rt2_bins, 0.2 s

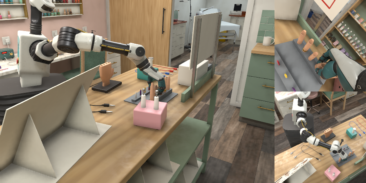R 518 -607 65, 0 0 -100, 78 -62 0, 13, tips 15 33 124, 21 62 126, 3 61 126, -12 55 122, -28 57 109. Base. Camera -95 -1507 503, 45 81 -38, 87 -49 1

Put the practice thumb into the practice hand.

0 127 129 141 128 128 128 254 128 128 128 128 128 128 128 128 128 128 128 128 128 128 128 128 128 128
